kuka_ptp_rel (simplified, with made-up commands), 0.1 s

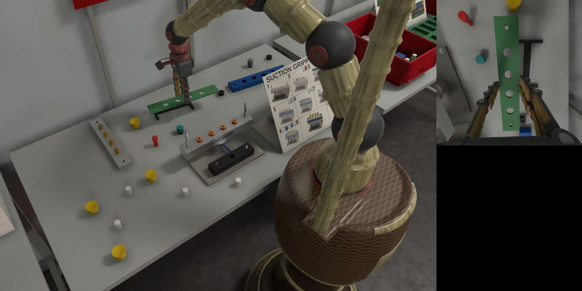R joints -4 33 26 72 -1 48 111, 715 41 106, 1 -1 -100, 96 -28 2, 49. Torso joints 284. Base. Camera -210 732 1018, 50 -47 -72, -69 -72 -1

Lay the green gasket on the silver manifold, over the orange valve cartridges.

PTP_REL {A1 -0.49, A2 -3.40, A3 0.85, A4 3.27, A5 -0.19, A6 -0.54, A7 -0.19}
GRIP(42.9)
